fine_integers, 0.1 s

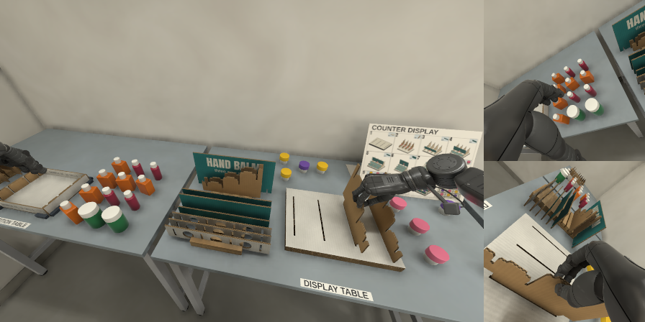R 445 -426 994, 17 12 -98, 24 96 16, 0, tips 15 39 124, 24 54 125, 6 55 125, -10 43 56, -22 42 50. L 358 428 1216, 1 0 -100, -100 0 -1, 96, tips 15 12 123, 21 -106 124, 4 -106 125, -13 -107 122, -28 -104 102. Base. Head -3 39. Camera 76 -5 1488, 78 -5 -62, -6 -100 0
44525,-42577,99442,3878,29513,2158,32,1482,3926,12429,2424,5432,12508,628,5484,12486,-1038,4306,5559,-2195,4189,5044,35753,42843,121556,-22192,22208,-79,9600,1507,1200,12309,2108,-10566,12424,399,-10619,12530,-1252,-10690,12154,-2812,-10438,10221,0,0,0,-606,6723

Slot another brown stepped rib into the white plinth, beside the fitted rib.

44514,-42585,98982,3887,29545,2154,0,1527,5431,11844,2269,4800,12278,602,4798,12181,-1060,4338,5540,-2155,4186,5040,35741,42847,121561,-22202,22216,-82,9600,1507,1200,12308,2108,-10565,12424,399,-10618,12530,-1252,-10691,12154,-2812,-10437,10222,-3,9,0,-606,6723
